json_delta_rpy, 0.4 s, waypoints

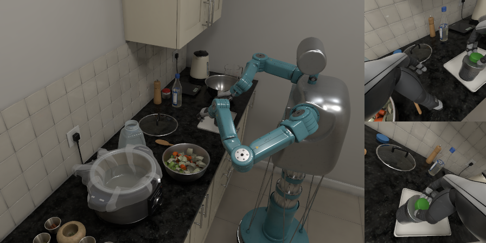R 474 -56 1073, 4 10 -99, 91 -42 0, 28, tips 16 24 124, 23 67 125, 4 68 125. L 481 119 1091, -15 -44 -89, -98 18 8, 85, tips 15 2 125, 21 -97 126, 4 -100 125. Base. Camera 137 1398 1947, 31 -78 -55, -92 -39 3

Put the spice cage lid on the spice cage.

{"right": {"position": {"x": -38.9, "y": 22.6, "z": 48.6}, "rotation": {"roll": 5.0, "pitch": -13.6, "yaw": 37.1}, "grip": 0.13, "thumb": {"thumb_x": 5.2, "thumb_y": 38.8, "thumb_z": -16.9}, "index": {"index_x": -3.0, "index_y": -25.1, "index_z": -10.0}, "middle": {"middle_x": 0.8, "middle_y": -12.2, "middle_z": -4.8}}, "left": {"position": {"x": -24.1, "y": -58.0, "z": -0.8}, "rotation": {"roll": -26.9, "pitch": 4.7, "yaw": -9.5}, "grip": 0.92, "thumb": {"thumb_x": 0.0, "thumb_y": 2.4, "thumb_z": -0.9}, "index": {"index_x": 0.0, "index_y": -1.5, "index_z": -0.7}, "middle": {"middle_x": 0.0, "middle_y": 1.4, "middle_z": 0.0}}, "base": {"forward": -0.1, "left": -0.2, "turn_left": 0.0}}
